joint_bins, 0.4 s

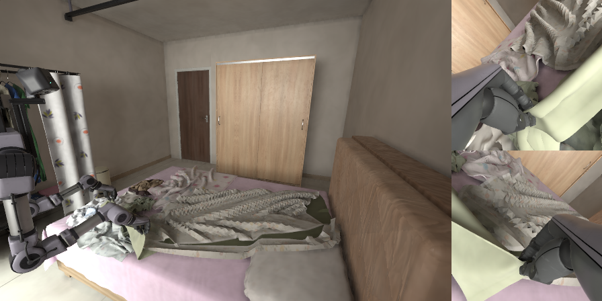R joints -10 3 114 9 -61 -9, 441 -265 658, 11 1 -99, 98 17 11, 0, tips 11 41 124, 21 50 126, 5 52 125, -11 47 122, -28 48 109. L joints -2 -1 109 11 -65 -17, 479 232 665, 10 -3 -99, -96 27 -11, 0, tips 13 -38 125, 21 -52 126, 5 -53 127, -11 -47 122, -28 -48 109. Torso joints 322. Base. Camera 6 -1201 1380, 76 60 -25, 62 -79 1

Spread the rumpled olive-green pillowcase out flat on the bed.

146 137 148 140 108 133 0 128 128 128 128 128 128 128 128 128 128 128 128 128 128 128 140 140 149 142 112 135 1 128 128 128 128 128 128 128 128 128 128 128 128 128 128 128 128 128 128 128
